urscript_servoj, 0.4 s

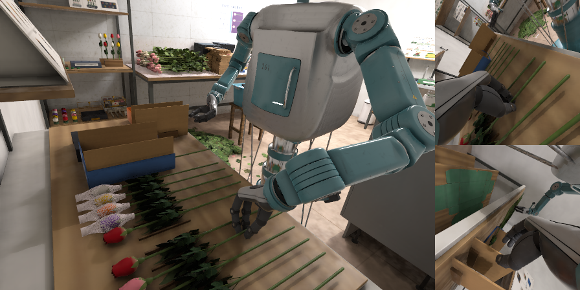R joints -43 49 -8 129 9 8 -68, 318 -225 889, 97 0 -26, -1 100 -4, 29, tips 15 24 124, 21 68 125, 4 69 125. L joints 35 45 -28 74 87 -77 -92, 485 331 836, 17 0 -99, 1 100 1, 0, tips 15 -39 124, 21 -52 125, 4 -53 125. Torso joints 338. Base. Camera 767 604 1219, -51 -74 -43, -84 54 7
servoj([-0.7475, 0.8501, -0.1408, 2.2513, 0.1490, 0.1401, -1.1815]) # right
rq_move(177) # right
set_thumb([0.015, 0.024, 0.124]) # right
set_index([0.021, 0.068, 0.125]) # right
set_middle([0.004, 0.069, 0.125]) # right
servoj([0.6192, 0.7897, -0.4842, 1.2918, 1.5239, -1.3461, -1.6001]) # left
rq_move(255) # left
set_thumb([0.015, -0.039, 0.124]) # left
set_index([0.021, -0.052, 0.125]) # left
set_middle([0.004, -0.053, 0.125]) # left
set_torso([0.338])
set_base([0.000, 0.000, 0.0000])

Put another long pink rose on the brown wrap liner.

rq_move(178) # right
servoj([0.4421, 0.9207, -0.3313, 1.6088, 1.5592, -1.1654, -1.5993]) # left
set_thumb([0.017, -0.058, 0.117]) # left
set_index([0.020, -0.043, 0.121]) # left
set_middle([0.005, -0.046, 0.122]) # left
